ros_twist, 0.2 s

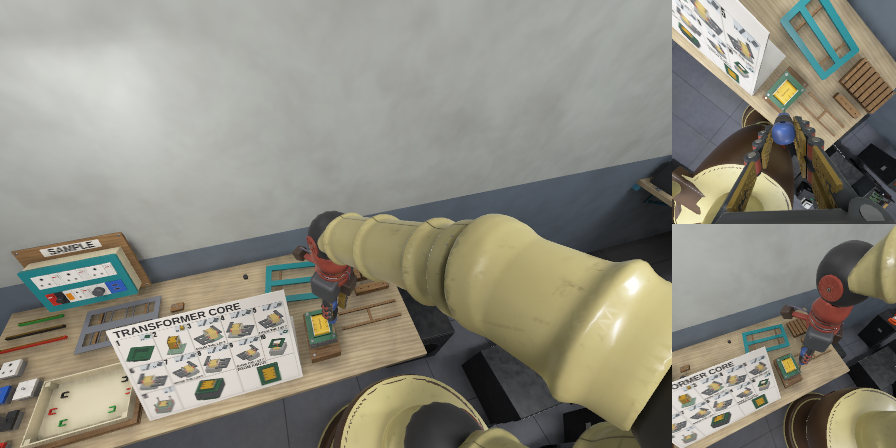R 337 114 1048, 0 0 -100, 73 -68 0, 31. Base. Camera 50 175 1687, 64 -15 -75, -22 -97 0

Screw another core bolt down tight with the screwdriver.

twist: {linear: {x: 0.005, y: -0.007, z: 0.009}, angular: {x: 0.00, y: 0.01, z: 0.92}}
gripper: {position: 0.025}
cmd_vel: {linear: {x: 0.000, y: 0.000}, angular: {z: 0.00}}
